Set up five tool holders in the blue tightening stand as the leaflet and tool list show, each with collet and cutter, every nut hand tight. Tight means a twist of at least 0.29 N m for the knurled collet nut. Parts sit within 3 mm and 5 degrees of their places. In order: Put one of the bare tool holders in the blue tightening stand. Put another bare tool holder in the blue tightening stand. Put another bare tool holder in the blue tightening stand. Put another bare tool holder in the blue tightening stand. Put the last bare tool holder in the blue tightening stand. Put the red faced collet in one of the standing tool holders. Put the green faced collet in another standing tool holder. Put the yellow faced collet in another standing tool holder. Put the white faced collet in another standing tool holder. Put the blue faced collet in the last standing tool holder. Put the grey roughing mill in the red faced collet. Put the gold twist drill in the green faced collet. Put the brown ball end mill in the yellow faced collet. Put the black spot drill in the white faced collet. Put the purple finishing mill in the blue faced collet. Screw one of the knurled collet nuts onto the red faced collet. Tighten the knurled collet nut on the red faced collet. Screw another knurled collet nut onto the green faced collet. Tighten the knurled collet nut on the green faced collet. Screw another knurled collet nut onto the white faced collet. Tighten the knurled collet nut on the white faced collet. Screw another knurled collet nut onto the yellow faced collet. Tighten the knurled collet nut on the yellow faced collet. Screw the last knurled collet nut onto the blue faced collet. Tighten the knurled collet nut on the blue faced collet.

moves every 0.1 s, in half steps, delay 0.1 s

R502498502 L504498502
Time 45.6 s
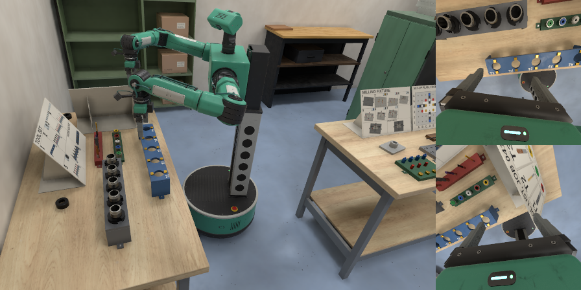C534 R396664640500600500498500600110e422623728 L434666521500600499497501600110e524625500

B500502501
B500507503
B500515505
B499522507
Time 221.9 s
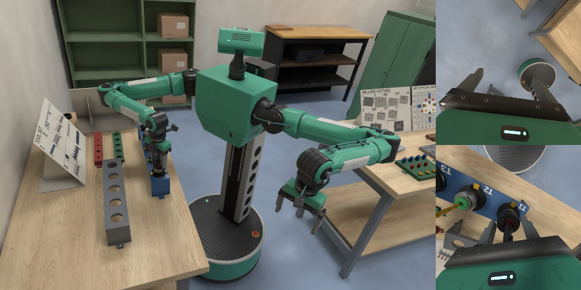C534 R450704509500600500587500451057e385655576 L571666403501600499425501566110e647626455

R500498504498390500500
R500496504498390500500
R500498504498390500500
R500500502500390500500
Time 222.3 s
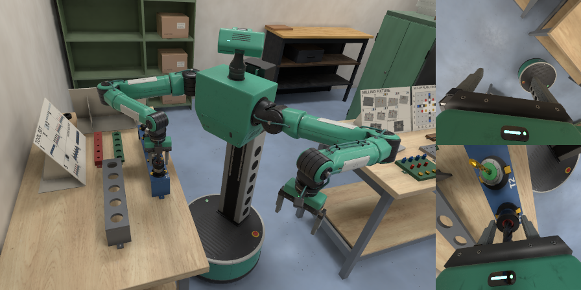C534 R450704509500600500595500530057e385652576 L571666403501600499425501566110e647626455

R500500502500390500500
R500500502498390500500
R500498502498390500500e500488498
R500498502500390500500
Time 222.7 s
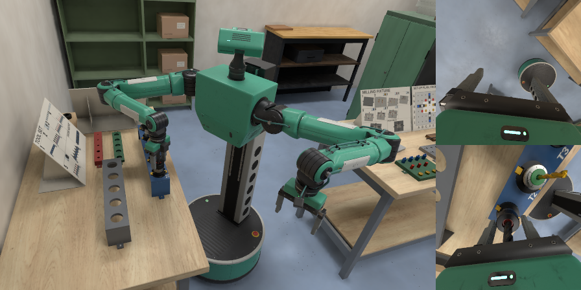C534 R450704509500600500543500590057e385652576 L571666403501600499425501566110e647626455

R500498502500390500500
R500500504500390500500
R500498504498390500500
R500498504498390500500
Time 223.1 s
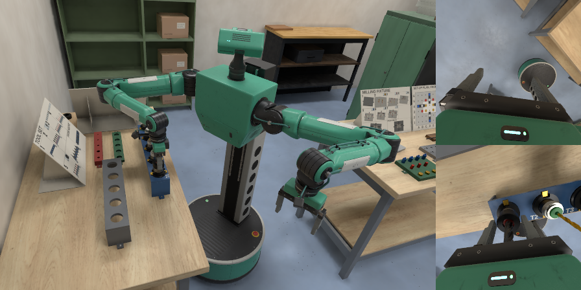C534 R450704509500600500463500593057e385650575 L571666403501600499425501566110e647626455

R500498502500390500500e500488496
R500500502500390500500
R500498502500390500500
R500498504500390500500
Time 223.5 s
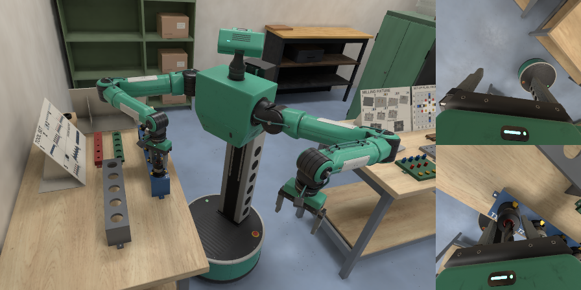C534 R450704509500600500407500536057e385648575 L571666403501600499425501566110e647626455

R500498504498388500500
R500500502498398500500
R500500502500436500500e498492500
R500498502500476500500
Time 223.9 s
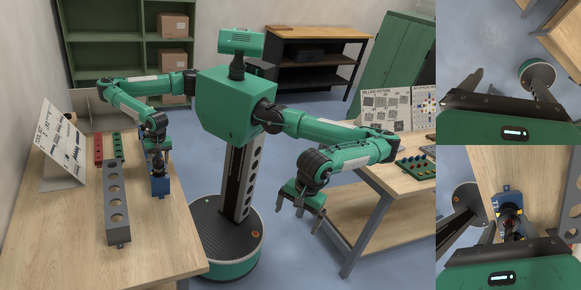C534 R450704509500600500409500458057e385648576 L571666403501600499425501566110e647626455

hold
hold
R500498504500500500460
R500500504500500500460
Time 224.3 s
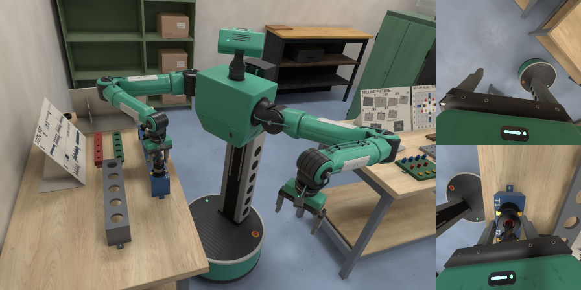C534 R450704509500600500414500449057e385647575 L571666403501600499425501566110e647626455

R500500502500502500460
R502500504500502500490
R502500504500508500490
R502500504500544500490
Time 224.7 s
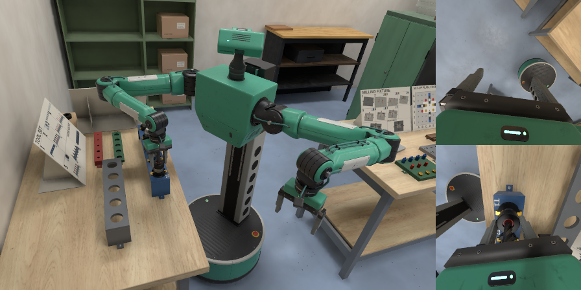C534 R450704509500600500414500449049e385647575 L571666403501600499425501566110e647626455

R502500504500586500500
R502500504500608500500
R502500504500612500500
R502500504500610500500
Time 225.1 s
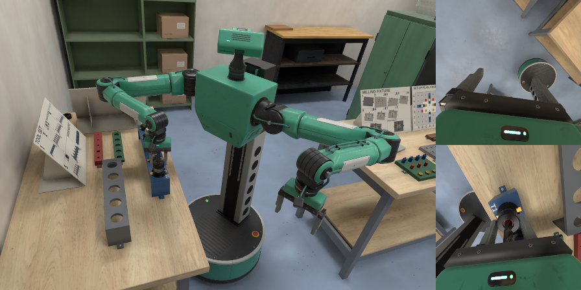C534 R450704509500600500400500500049e385648576 L571666403501600499425501566110e647626455

R502500504502612500500e500504498
R502500504502612500500
R502500504500612500500
R502500504500612500500
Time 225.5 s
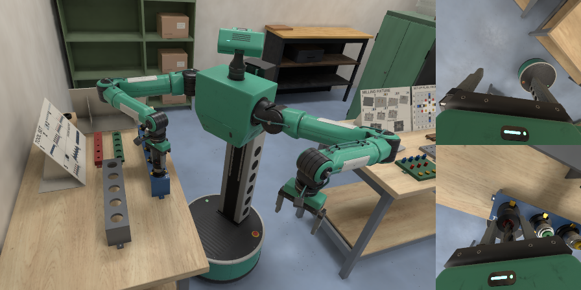C534 R450704509500600500431500573049e385649576 L571666403501600499425501566110e647626455

R502500504502612500500e500506498
R502500504502612500500
R502500504502612498500
R502500504502612498500e500506500
